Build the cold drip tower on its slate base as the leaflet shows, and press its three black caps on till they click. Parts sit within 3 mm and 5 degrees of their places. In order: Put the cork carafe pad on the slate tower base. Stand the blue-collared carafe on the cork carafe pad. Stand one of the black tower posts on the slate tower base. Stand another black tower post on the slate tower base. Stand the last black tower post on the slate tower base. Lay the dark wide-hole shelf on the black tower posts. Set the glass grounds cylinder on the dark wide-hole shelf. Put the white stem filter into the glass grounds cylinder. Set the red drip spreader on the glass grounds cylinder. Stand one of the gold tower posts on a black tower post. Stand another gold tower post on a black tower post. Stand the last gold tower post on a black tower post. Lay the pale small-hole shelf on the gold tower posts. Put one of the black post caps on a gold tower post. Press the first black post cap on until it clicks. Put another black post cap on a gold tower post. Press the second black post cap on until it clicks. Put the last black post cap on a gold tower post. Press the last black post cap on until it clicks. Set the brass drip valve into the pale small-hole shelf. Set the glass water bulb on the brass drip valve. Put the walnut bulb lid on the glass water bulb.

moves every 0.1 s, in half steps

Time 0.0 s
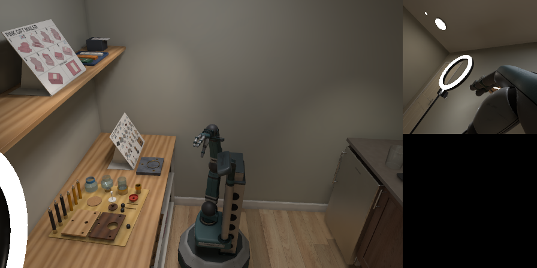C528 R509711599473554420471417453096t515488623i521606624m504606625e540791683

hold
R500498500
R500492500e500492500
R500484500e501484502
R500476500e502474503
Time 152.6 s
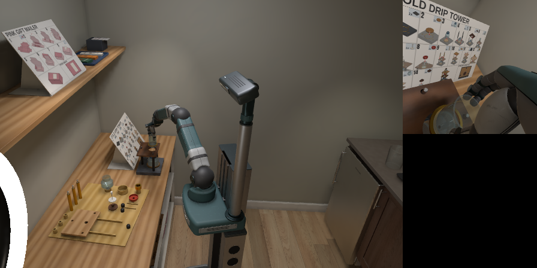C528 R427749703500600500453500588048t515515624i524577626m507578625e482664606

R498510501498502501500
R498510501
R500510500
R500510500
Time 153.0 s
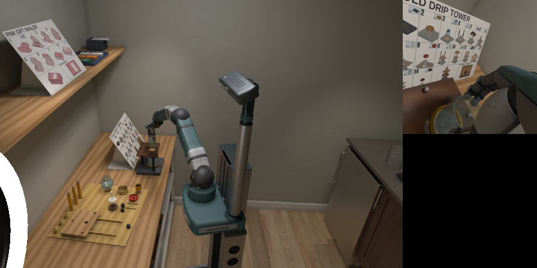C528 R427751703500600500454500589048t515515624i524577626m507578625e481665607

R499510498
R500510500
R502510499
R502510499
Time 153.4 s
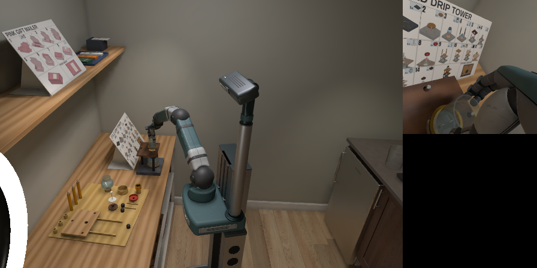C528 R427754703500600500454500589048t515515624i524577626m507578625e481666608

R500510500
R500510500
R500510500
R500512500
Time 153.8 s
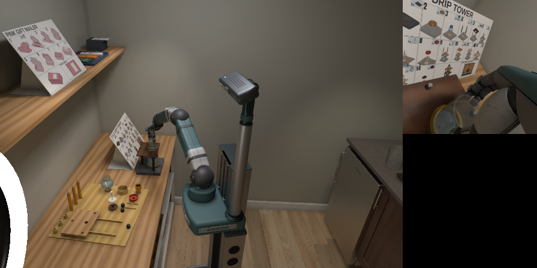C528 R427756703500600500454500589048t515515624i524577626m507578625e481667608

R500512500
R500510500
R502508499
hold
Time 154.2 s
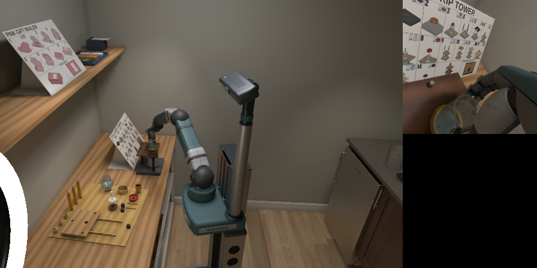C528 R427758703500600500454500589048t515515624i524577626m507578625e481668609

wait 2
Rt501512499i499494499m500494499
Rt500502500i500499500m500499500
Rt500498500i500502500m500502500
Rt500497500i500504500m500504500
Rt500493500i500508500m500508500
Rt500491500i500509500m500509500
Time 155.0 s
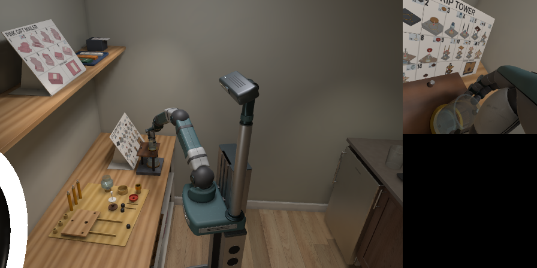C528 R427758703500600500454500589057t515511624i524582626m507583625e481668609

Rt500494500i500506500m500505500
Rt500498500i500502500
hold
hold
R500478500
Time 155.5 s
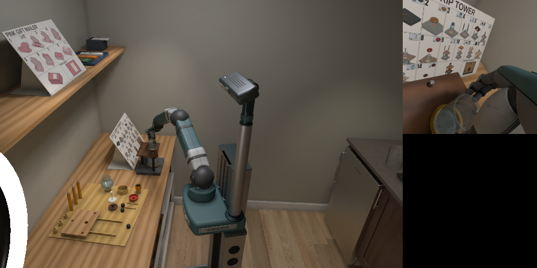C528 R427758703500600500454500589068t515506624i524588626m507588625e481668609

R496456495t500506500i500495500m500494500
R486444475500496500500t500512500i500489500m500488500
R474450449500492500500t500512500i500489500m500488500
R464464425500488500500t500511500i500488500m500488500
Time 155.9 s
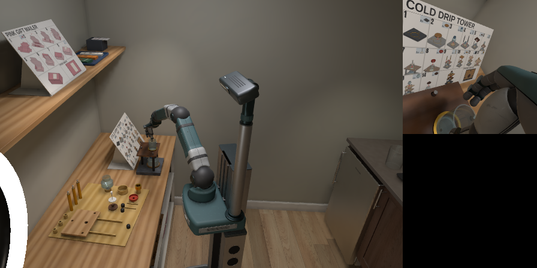C528 R424748698500600500452500588048t515515625i524579626m507578626e481662604

R453484408500486500500t500509500i500489500m500489500
R450506400500484500500t500508500i500494500m500494500
R450524403499484498500t500503500i500496500m500496500
R450536403499484498500t500500499
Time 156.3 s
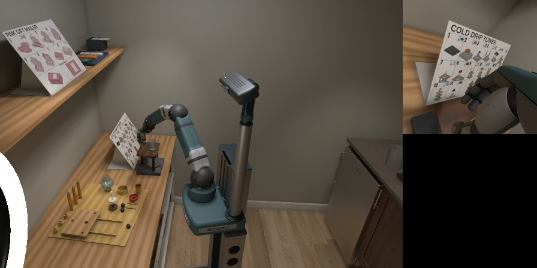C528 R413750676500600500441500581029t516525625i524568626m507568626e479654594

R450540403500482500500t500505499i499495499m500496499
R450538403500482500500t500502500i500499500m500500499
R450538400499482498500m500501500
R450538400499482498500
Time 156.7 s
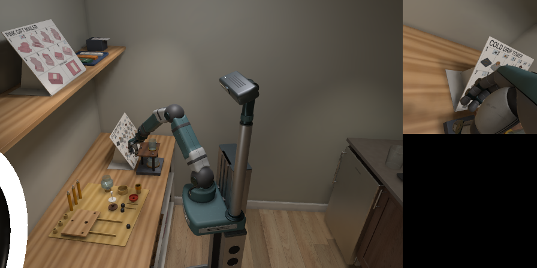C528 R403758656500600500430500572026t515527624i524567626m507567625e475652587

R448538401500482500500i500501500
R450538403500482500500
R450540400500480500500
R450540400500480500500
